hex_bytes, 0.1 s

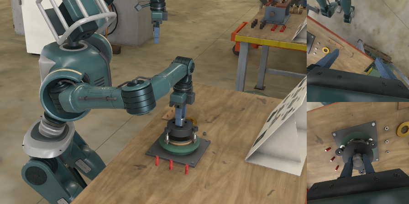R 111 699 1291, 0 100 0, 42 0 91, 29. L 25 528 1747, 0 100 0, 4 0 100, 110. Base. Camera 822, 1 44 90, 100 -2 0

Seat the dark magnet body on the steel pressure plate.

7F5802828800800800FF9800800800800800800000800800800
